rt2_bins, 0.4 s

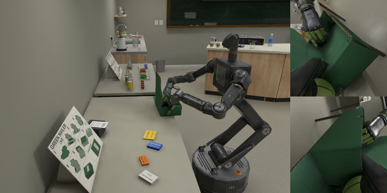R 542 -140 815, 63 2 -78, 1 100 4, 0, tips 14 33 122, 18 45 121, 5 45 124, -12 46 121, -27 87 110. L 543 98 824, 35 2 -94, 0 100 2, 3, tips 16 -41 123, 22 -60 124, 4 -60 123, -12 -60 121, -28 -60 109. Base. Camera 895 1636 1610, -11 -92 -38, -99 12 -1

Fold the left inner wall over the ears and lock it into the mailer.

0 128 128 128 128 128 128 255 128 128 128 128 128 128 128 128 128 128 128 128 128 128 128 128 131 128 114 127 123 255 128 128 128 128 128 128 128 128 128 128 128 128 128 128 128 128 128 128
